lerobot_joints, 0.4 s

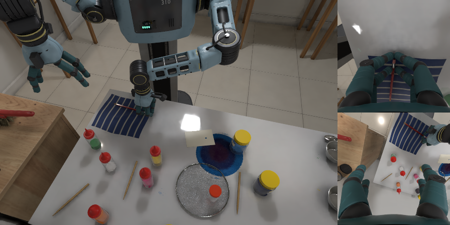R joints -18 144 25 91 -40 87 111, 460 -299 325, 0 0 -100, 0 100 0, 112, tips 19 -66 131, 19 66 131, -19 66 131, -19 -66 131. L joints 81 1 -98 90 -99 82 67, 369 -90 17, 0 1 -100, 92 -40 0, 0, tips 19 8 131, 19 -7 130, -19 -11 131, -19 11 131. Torso joints 603. Base. Camera 916 -40 735, -59 4 -80, 13 99 -4
{"right_j1.pos": -18.1, "right_j2.pos": 143.8, "right_j3.pos": 25.4, "right_j4.pos": 90.6, "right_j5.pos": -39.9, "right_j6.pos": 87.2, "right_j7.pos": 110.7, "right_grip.pos": 100, "right_thumb_x.pos": 18.6, "right_thumb_y.pos": -65.8, "right_thumb_z.pos": 131.2, "right_index_x.pos": 18.6, "right_index_y.pos": 65.7, "right_index_z.pos": 131.2, "right_middle_x.pos": -18.6, "right_middle_y.pos": 65.7, "right_middle_z.pos": 131.2, "right_ring_x.pos": -18.6, "right_ring_y.pos": -65.7, "right_ring_z.pos": 131.2, "left_j1.pos": 81.2, "left_j2.pos": 0.6, "left_j3.pos": -97.9, "left_j4.pos": 89.8, "left_j5.pos": -99.2, "left_j6.pos": 82.3, "left_j7.pos": 66.8, "left_grip.pos": 0, "left_thumb_x.pos": 18.6, "left_thumb_y.pos": 8.2, "left_thumb_z.pos": 131.2, "left_index_x.pos": 18.6, "left_index_y.pos": -6.8, "left_index_z.pos": 130.1, "left_middle_x.pos": -18.6, "left_middle_y.pos": -10.8, "left_middle_z.pos": 131.1, "left_ring_x.pos": -18.6, "left_ring_y.pos": 10.6, "left_ring_z.pos": 131.1, "t1.pos": 602.7, "forward.pos": 0.0, "left.pos": 0.0, "turn_left.pos": 0.0}

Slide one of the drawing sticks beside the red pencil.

{"right_j1.pos": -18.1, "right_j2.pos": 143.8, "right_j3.pos": 25.4, "right_j4.pos": 90.6, "right_j5.pos": -39.9, "right_j6.pos": 87.2, "right_j7.pos": 110.7, "right_grip.pos": 100, "right_thumb_x.pos": 18.6, "right_thumb_y.pos": -65.8, "right_thumb_z.pos": 131.2, "right_index_x.pos": 18.6, "right_index_y.pos": 65.7, "right_index_z.pos": 131.2, "right_middle_x.pos": -18.6, "right_middle_y.pos": 65.7, "right_middle_z.pos": 131.2, "right_ring_x.pos": -18.6, "right_ring_y.pos": -65.7, "right_ring_z.pos": 131.2, "left_j1.pos": 81.1, "left_j2.pos": -0.3, "left_j3.pos": -97.9, "left_j4.pos": 89.2, "left_j5.pos": -99.3, "left_j6.pos": 82.3, "left_j7.pos": 67.1, "left_grip.pos": 0, "left_thumb_x.pos": 18.6, "left_thumb_y.pos": 8.5, "left_thumb_z.pos": 130.9, "left_index_x.pos": 18.6, "left_index_y.pos": -5.5, "left_index_z.pos": 130.0, "left_middle_x.pos": -18.6, "left_middle_y.pos": -10.9, "left_middle_z.pos": 131.2, "left_ring_x.pos": -18.6, "left_ring_y.pos": 10.9, "left_ring_z.pos": 131.2, "t1.pos": 602.7, "forward.pos": 0.0, "left.pos": 0.0, "turn_left.pos": 0.0}
